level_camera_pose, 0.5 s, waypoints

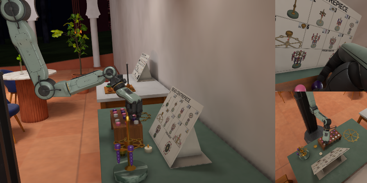R -38 457 1322, 2 100 -1, 82 -2 -58, 8, tips 20 35 149, 21 72 151, 8 53 79, -13 49 71. Camera 594, -1 23 97, 100 5 0
R491614581502600499582498442008t500500500i500500500m500500500r500500500

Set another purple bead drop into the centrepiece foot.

R490603581502600499582497442000t501509498i501493498m500500499r500500499
